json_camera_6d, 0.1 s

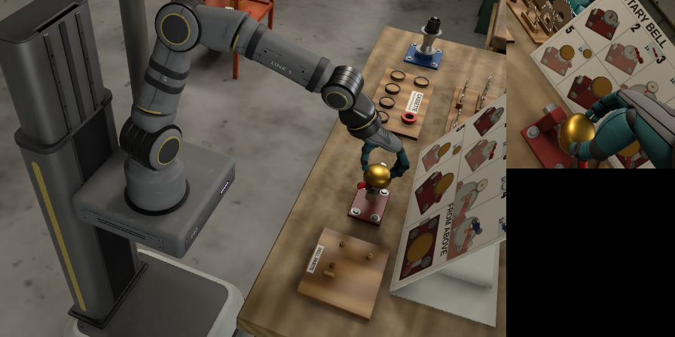R 257 0 1086, -5 71 70, 98 17 -10, 43, tips 13 12 105, 18 68 105, 4 68 105. Base. Camera 855, 4 -72 -70
{"arm": {"position": [0.257, 0.000, 1.086], "rotation": [0.194, -0.679, 0.708, 0.980, 0.172, -0.104], "gripper": 0.043, "thumb": [0.013, 0.012, 0.105], "index": [0.018, 0.068, 0.105], "middle": [0.004, 0.068, 0.105]}, "base": [0.000, 0.000, 0.000]}

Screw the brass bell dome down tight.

{"arm": {"position": [0.257, 0.001, 1.087], "rotation": [0.727, -0.456, 0.513, 0.685, 0.535, -0.495], "gripper": 0.028, "thumb": [0.013, 0.013, 0.105], "index": [0.018, 0.065, 0.105], "middle": [0.003, 0.063, 0.106]}, "base": [0.000, 0.000, 0.000]}
